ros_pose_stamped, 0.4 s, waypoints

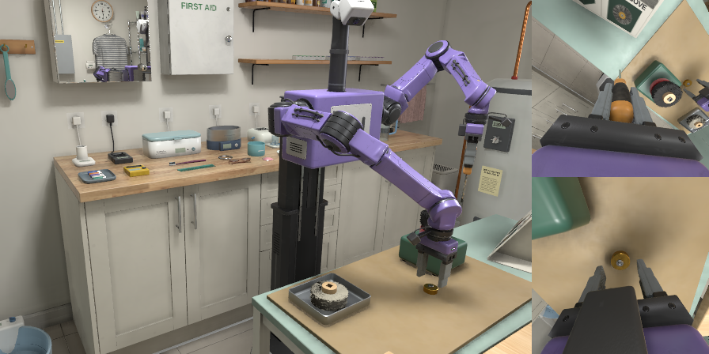R 555 -82 58, -1 0 -100, 100 -2 -1, 58. L 422 266 322, 0 0 -100, 48 -88 0, 30. Base. Camera 1137 -1088 657, -77 56 -29, 58 81 2
right_pose: {position: {x: 0.5547, y: -0.0818, z: 0.0581}, orientation: {x: -0.716, y: -0.698, z: 0.001, w: 0.003}}
right_gripper: {position: 0.0579}
left_pose: {position: {x: 0.4217, y: 0.2660, z: 0.3218}, orientation: {x: -0.969, y: -0.249, z: 0.001, w: 0.000}}
left_gripper: {position: 0.0300}
base: {forward: 0.0000, left: 0.0000, turn_left: 0.000}

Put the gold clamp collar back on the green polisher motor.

right_pose: {position: {x: 0.5552, y: -0.0818, z: 0.0428}, orientation: {x: -0.716, y: -0.698, z: 0.001, w: 0.003}}
right_gripper: {position: 0.0549}
left_pose: {position: {x: 0.4216, y: 0.2660, z: 0.3221}, orientation: {x: -0.969, y: -0.249, z: 0.001, w: 0.000}}
left_gripper: {position: 0.0212}
